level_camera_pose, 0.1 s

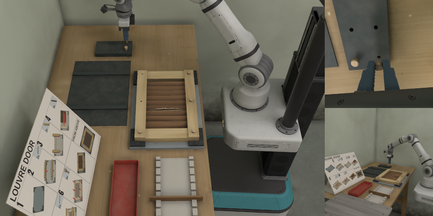R -170 1122 1416, 0 100 0, -1 0 100, 13. Base. Camera 1175, 0 75 66, 100 0 0
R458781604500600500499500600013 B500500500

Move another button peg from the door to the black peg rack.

R457782604500600500499500600000
